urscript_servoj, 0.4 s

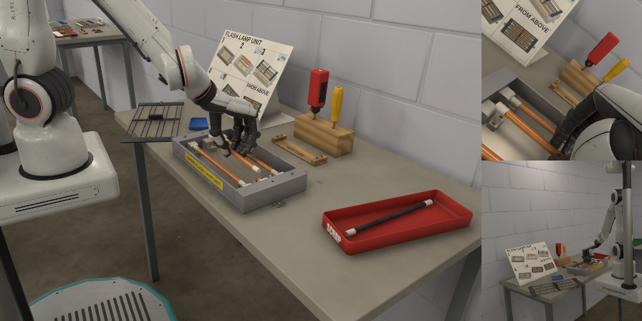R joints 32 -2 141 67 33 -117, 485 -122 56, 8 2 -100, 98 19 8, 6, tips 23 53 176, 31 81 178, 6 79 178, -18 75 172, -40 77 155. Torso joints 505. Base. Camera 78 -965 506, 41 79 -46, 89 -46 0
servoj([0.5585, -0.0272, 2.4581, 1.1722, 0.5714, -2.0392])
rq_move(243)
set_thumb([0.023, 0.053, 0.176])
set_index([0.031, 0.081, 0.178])
set_middle([0.006, 0.079, 0.178])
set_ring([-0.018, 0.075, 0.172])
set_little([-0.040, 0.077, 0.155])
set_torso([0.505])
set_base([0.000, 0.000, 0.0000])

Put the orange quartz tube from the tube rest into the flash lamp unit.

servoj([0.5778, 0.0133, 2.4387, 1.1774, 0.6126, -2.1104])
rq_move(255)
set_thumb([0.024, 0.088, 0.161])
set_index([0.029, 0.059, 0.169])
set_middle([0.006, 0.070, 0.173])
set_ring([-0.017, 0.071, 0.170])
